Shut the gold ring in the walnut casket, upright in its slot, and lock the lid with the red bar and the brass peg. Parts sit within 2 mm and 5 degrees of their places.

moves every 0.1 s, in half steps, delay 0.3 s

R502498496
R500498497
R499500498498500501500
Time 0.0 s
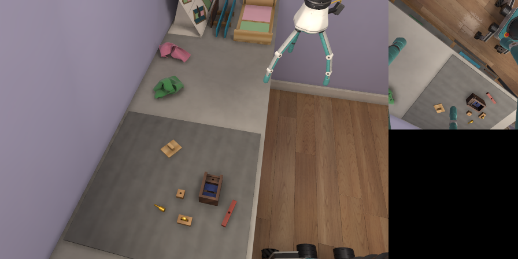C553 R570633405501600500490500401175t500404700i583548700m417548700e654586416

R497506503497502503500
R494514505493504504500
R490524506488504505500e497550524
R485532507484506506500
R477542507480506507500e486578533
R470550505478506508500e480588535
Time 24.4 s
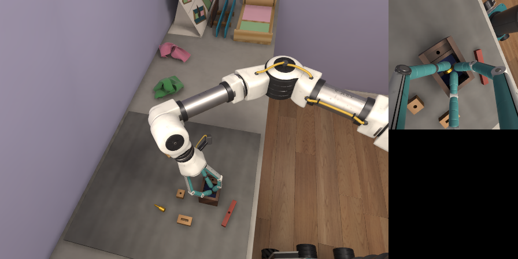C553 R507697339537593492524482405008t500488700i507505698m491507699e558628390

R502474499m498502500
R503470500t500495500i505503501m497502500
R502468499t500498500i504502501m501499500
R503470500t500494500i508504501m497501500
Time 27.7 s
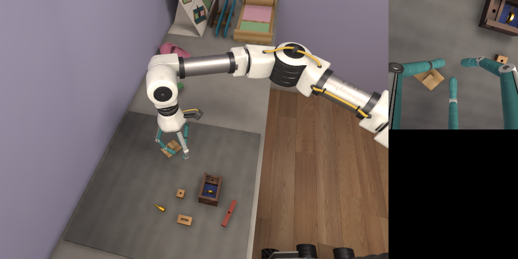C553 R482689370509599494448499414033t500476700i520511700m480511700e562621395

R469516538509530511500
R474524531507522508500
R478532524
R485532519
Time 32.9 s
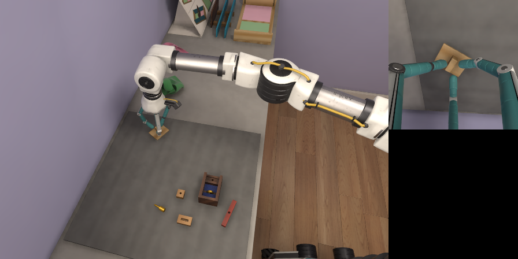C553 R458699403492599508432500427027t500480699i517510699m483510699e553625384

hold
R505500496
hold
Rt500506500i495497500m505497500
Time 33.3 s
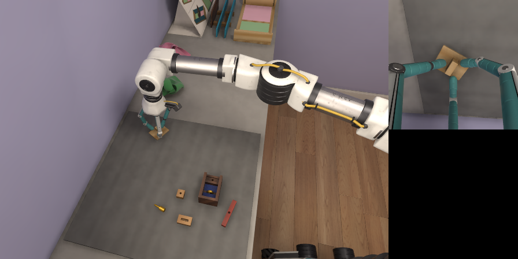C553 R458702403492599508432500427029t500479700i518510700m482510700e553627384

Rt500511500i491495500m509495500
Rt500505498i494497498m506497498
Rt500501500i499499500m501500500
Rt500502500i499499500m500499500
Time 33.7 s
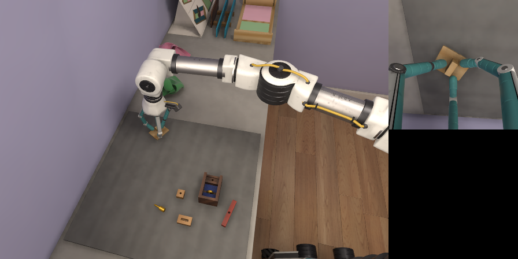C553 R458702403492599508432500427024t500482700i516509700m484509700e553627384

Rt500507499i494496499m506496499
Rt500511497i488493496m511493496
Rt500513495i486491494m514491494
Ri491491495m510491495
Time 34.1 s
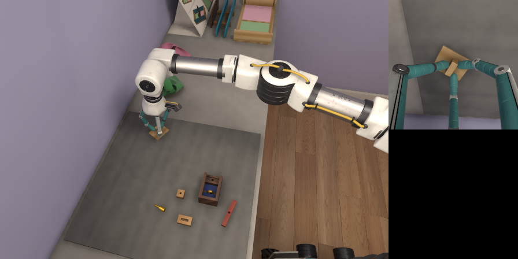C553 R458702403492599508432500427017t500485700i512508700m487508699e553627384

Rt500514495i495490497m506491497
Rt500512496i496490497m505491497
Rm505490497
hold
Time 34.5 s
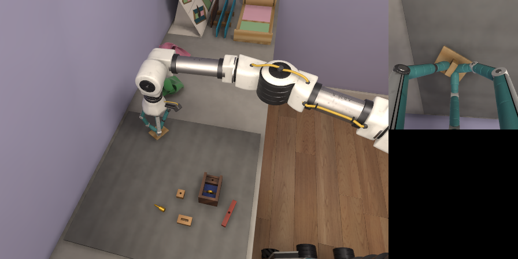C553 R458702403492599508432500427007t500487699i505507698m494507697e553627384

Ri492492496m508492496
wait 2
R505494496
R505488496
R507478496
R510470494
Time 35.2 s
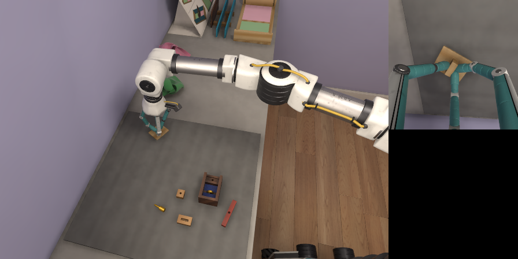C553 R458702403492599508432500427007t500487699i505507698m494507697e553627384

R515466490500496500500
R522466486500492500500
R533466477500488500500
R543466468502486499500
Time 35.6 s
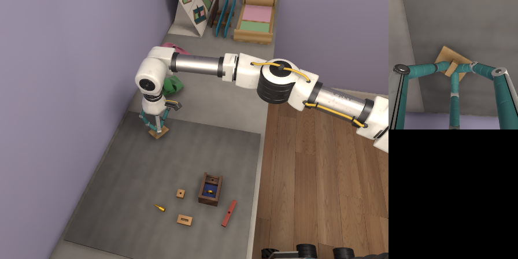C553 R458700402492599508432500427007t500487699i505507698m495507697e554626385

R555470457502484499500
R562474452502482499500e550480555
R566480451500482500500
R567486449500482500500
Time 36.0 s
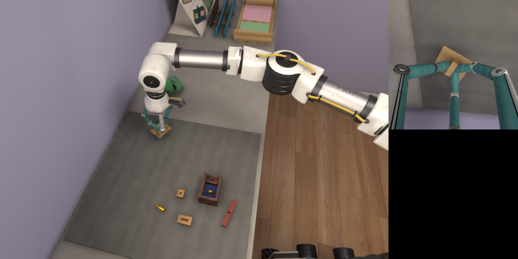C553 R462695400491599508436501423007t500487699i505507698m495507697e558623391

R566492451499482498500
R564494452500482497500
R563496456500484497500
R564498458500484497500
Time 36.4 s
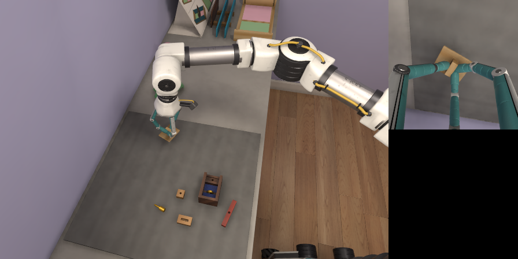C553 R472692393490599508444501417007t500487699i505507698m495506697e567619400

R565498459502484499500
R565498459502484499500
R565498459502484499500
R564498461500484497500
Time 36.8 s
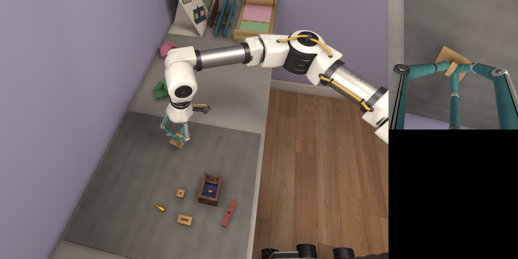C553 R481692386490599508451502413007t500487699i505507698m495506697e574619406

R564498461499484498500
R565498459499484498500
R564498458500484500500
R561500455502484499500
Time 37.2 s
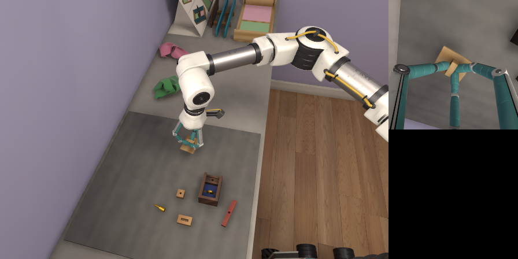C553 R491692380490599508459503409007t500487699i505507698m495506697e580619411

R557500453502484499500e520496511
R553502451502486499500
R549502452500488497500
R544502454
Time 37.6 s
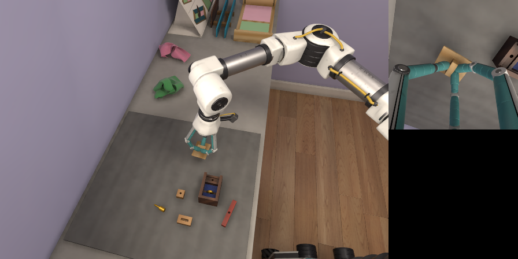C553 R501692374489599507468503405007t500487699i505507698m495506697e585619414

R537504460499494498500
R528504465
R520504474
R514502483500498500500
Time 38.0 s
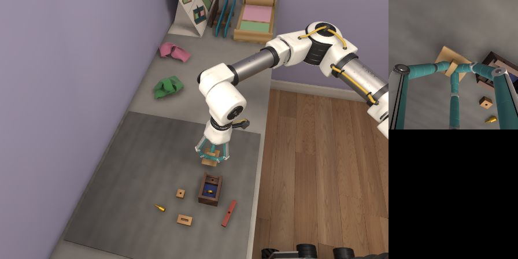C553 R509693367489599507474504403007t500487699i505507698m495506697e587619415

R508500488
R505498493
Ri493490496
hold
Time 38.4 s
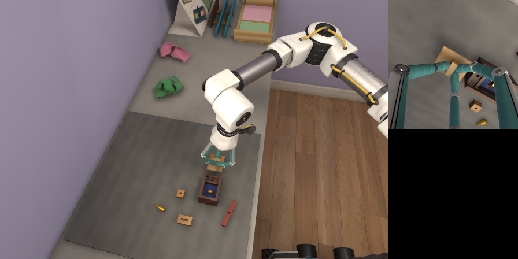C553 R513694362489599507476504403007t500487699i505507698m495506697e587619415

hold
Ri492492496
hold
R499498498
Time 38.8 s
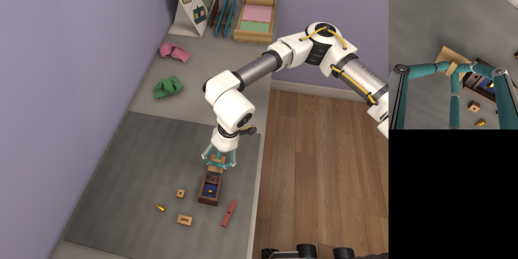C553 R513694362489599507476504403007t500487699i505506698m495506697e587619415

hold
hold
hold
hold
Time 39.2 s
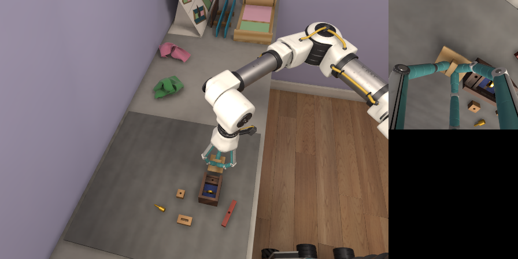C553 R513694362489599507476504403007t500487699i505507698m495506697e587619415

R502498496
R500498494
R501498492502500499500
R499498490
R499498487502502499500
R498498489502502499500
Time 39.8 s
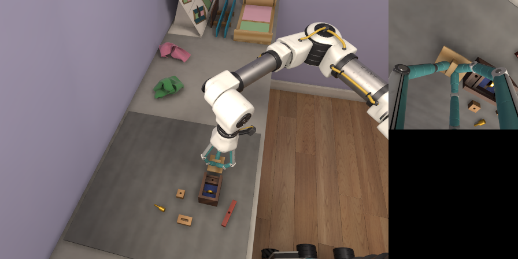C553 R512694362489599507476504403007t500487699i505507698m495506697e587619415

R498496489
R499496490
hold
hold
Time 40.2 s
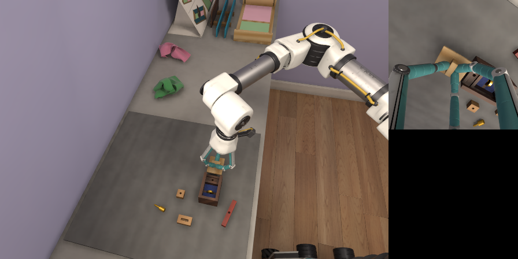C553 R512694360490599508476505403007t500487699i505507698m495506697e585619414

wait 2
R502498496
R500498494
R501498492
R499498490
R501496489
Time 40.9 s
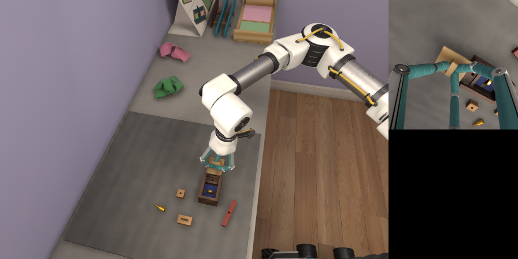C553 R512694359490599508476505403007t500487699i505507698m495506697e584619413

R501496489
hold
R501498492
R501498492
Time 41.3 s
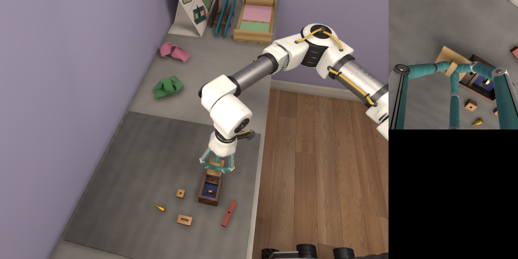C553 R512694358490599508476505403007t500487699i505507698m495506697e583619413

R501498492
hold
hold
hold
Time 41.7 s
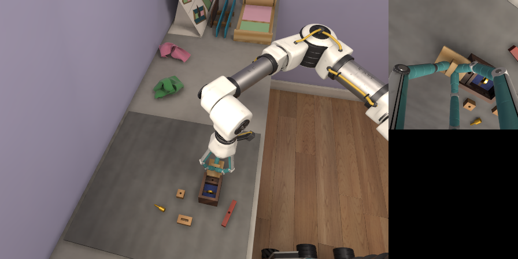C553 R511694357490599508476505403007t500487699i505507698m495506697e582618412

hold
R500498497
R500498494
R499498493
R499496490
R498496489
R498496486
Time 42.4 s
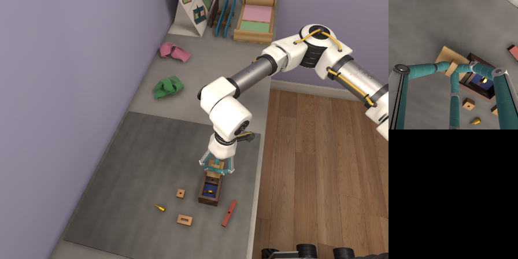C553 R511694357490599508476505403007t500487699i505507698m495506697e582618412

R497498484
R498498483
R498498483
R498498483
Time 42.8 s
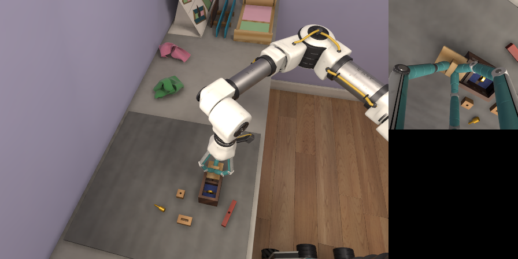C553 R511694355490599508476505403007t500487699i505507698m495506697e581618411

R498498483
R498496483
R497496481
R497496481
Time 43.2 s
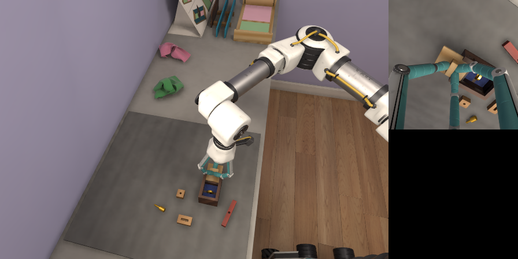C553 R510694353490599508476505403007t500487699i505507698m495506697e579618410

R498498483
R498498483
R497498484
R497498484
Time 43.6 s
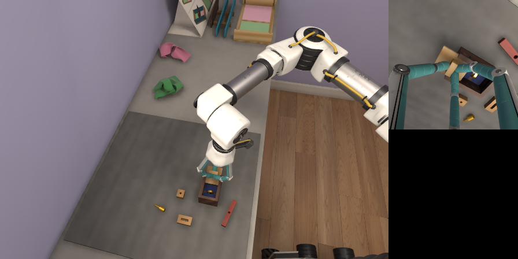C553 R510694351490599508476505403007t500487699i505507698m495506697e577618409

R497498484
R498496483
R497496481
R497496481
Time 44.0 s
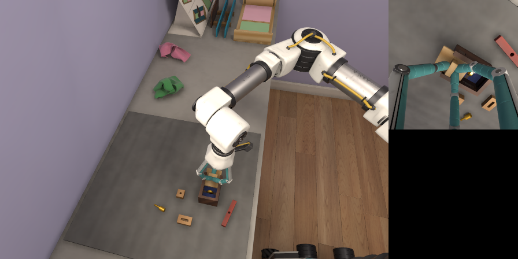C553 R509694348490599508476505403007t500487699i505507698m495506697e575618407

R497498481
R498498483
R498498483
R498496483e492492491
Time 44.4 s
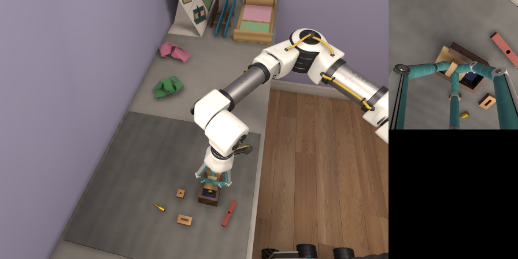C553 R508694346490599508476505403007t500487699i505507698m495506697e574618406

R498496483
R498496483
R498498483
R498498483
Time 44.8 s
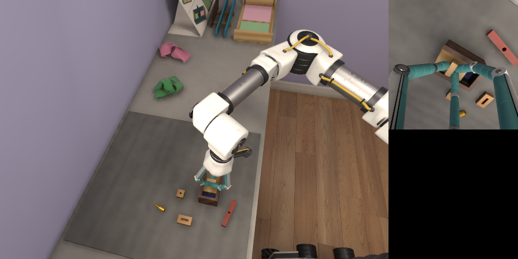C553 R508694343490599508476505403007t500487699i505507698m495506697e572618404

R500498484
R499496487
hold
R500496494
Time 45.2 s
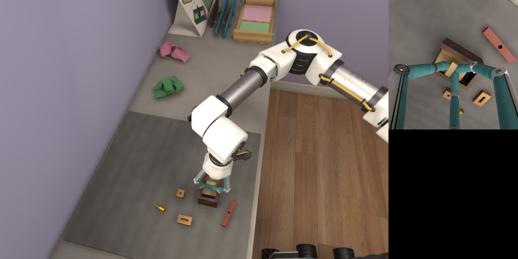C553 R507694341490599508476505403007t500487699i505507698m495506697e571617403

R502498496
hold
hold
hold
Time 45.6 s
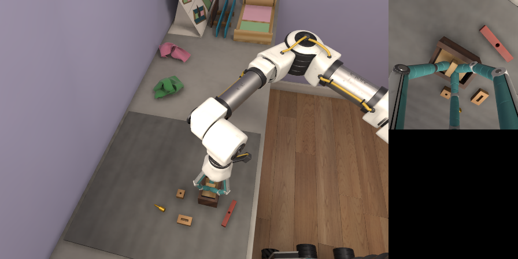C553 R507694340490599508476505403007t500487699i505507698m495506697e570616402

hold
R502498496
hold
R502498493
R501498492500502500500
R502498490
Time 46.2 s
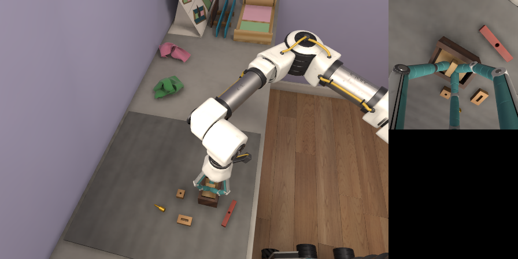C553 R507694339490599508476505403007t500487699i505507698m495506697e570617402

R501498489
R501498489
R501498489
R499498490
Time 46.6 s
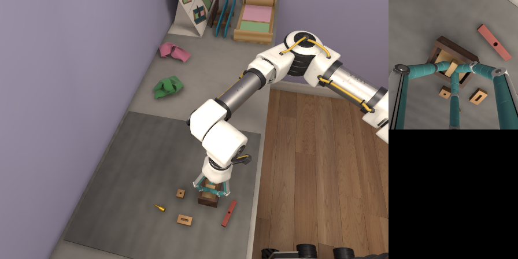C553 R507694339490599508475505403007t500487699i505507698m495507697e569617402

R499498490
hold
R499498493
hold
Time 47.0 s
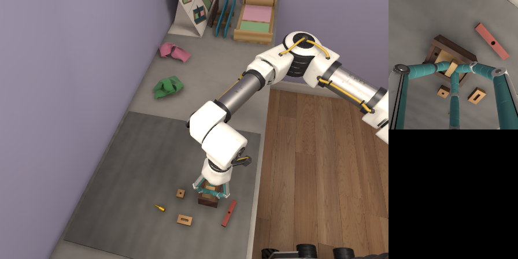C553 R507694337491599508475505403007t500487699i505507698m495506697e568616401

hold
hold
hold
Rt500507498i496495498m504496498
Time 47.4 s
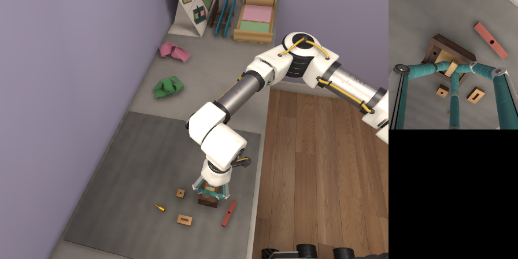C553 R506694337491599508475505403007t500487699i505506698m495506697e567616400

Rt500501500i500499500m501500500
Rt500499500i501500500m499500500
Rt500499500i501501500m498501500
Rt500499500i501501500
Ri501500500
Rt500498500i502501500m498501500
R500494497t500498499
R500492497t500497499i505502500m496501500
R499490496i507501501m494501501
R500486497t500497500i508502501m492502501
R500482497t500498501i506501502m494501502
R502476496t500496501i506502501m494502501
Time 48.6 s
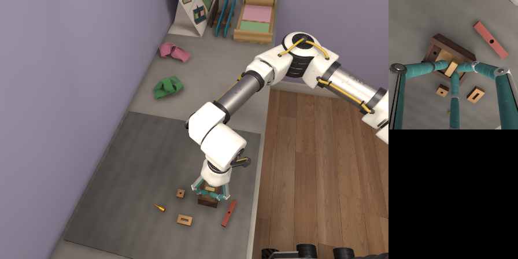C553 R506694336491599508475505403016t500482699i508509698m491509697e567616400

R503472495
R503474492t500498500i503501500m497501500
R505482493
R503490495i501500500
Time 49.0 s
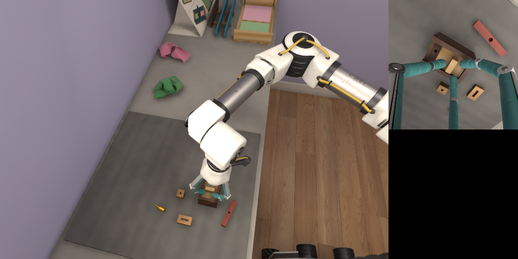C553 R506692336490599508475505403028t500478700i517511700m483510699e567616400

hold
hold
hold
R503496497501498502500
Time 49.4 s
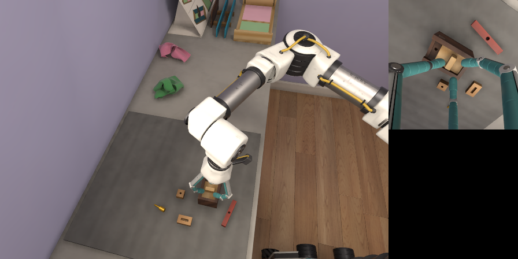C553 R506689336490599508475505403033t500477700i520512700m480511699e567614399

R505496496502494499500
R505494493502490499500
R508494491500484497500
R508492488500478497500
R511492485500470497500
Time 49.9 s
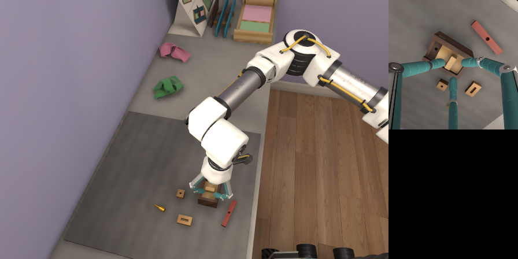C553 R506689335490599508476506403033t500477700i520512700m480511699e567614399

R514492483500464497500
R515492481500460497500
R517494480500460497500
R516494478500458494500
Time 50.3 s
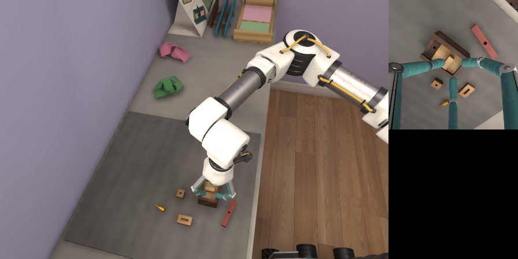C553 R507688334491599507489506401033t500477700i520512700m480511699e567614399

R516496478500458494500
R517496477500458494500
R517496477499458496500
R517496477500458497500
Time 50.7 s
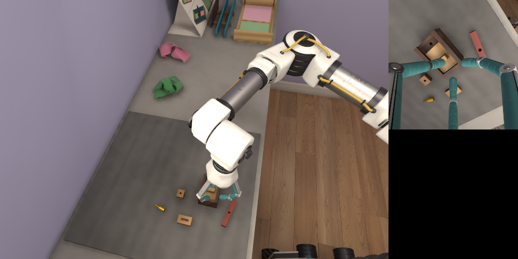C553 R509687331492600505511506401033t500477700i520512700m480511699e567614399

R517498477500458497500e497498497
R519498476502458496500
R519500473500458494500
R520502472500458494500
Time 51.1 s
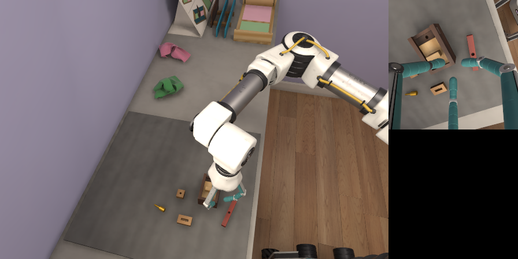C553 R512687328493600503534505406033t500477700i520512700m480511699e566615399

R520506472500458494500
R522508470499458496500
R520510472499458496500
R519512473499458496500
